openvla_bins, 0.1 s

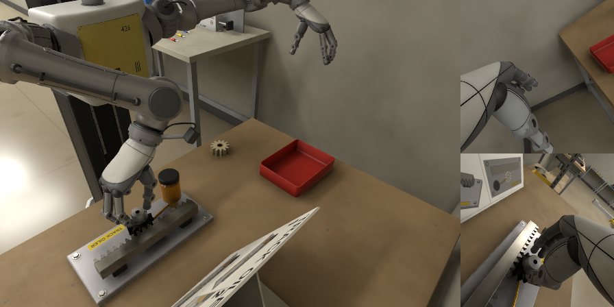R -187 116 604, 0 79 61, -65 46 -61, 32, tips 15 27 134, 26 75 135, 7 75 135, -11 43 71. L 251 -311 953, -1 79 61, -80 -37 47, 104, tips 9 10 133, 25 -112 135, 7 -113 135, -11 -113 131. Base. Camera 542, 1 -79 -61

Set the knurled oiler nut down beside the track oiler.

128 128 128 128 128 128 66 129 130 128 128 126 128 128 126 128 128 128 128 128 128 128 128 128 128 255 128 128 128 128 128 128 128 128 128 128 128 128 128 128 128
